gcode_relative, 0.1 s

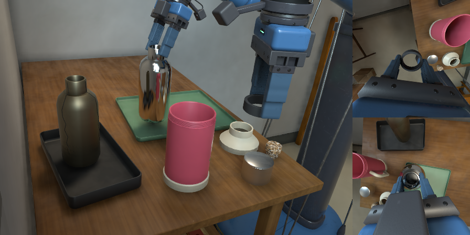R 543 -215 241, 42 4 -91, 10 -99 0, 43. L 608 186 268, 0 0 -100, -56 -83 0, 54. Base. Camera 1001 454 461, -56 -69 -46, -80 60 7

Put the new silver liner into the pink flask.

T1 G91 G1 X2.4 Y6.1 Z21.9 A0.0 B0.4 C1.3 S32.9
T2 G91 G1 X0.0 Y0.0 Z0.0 A0.0 B0.0 C0.0 S44.0
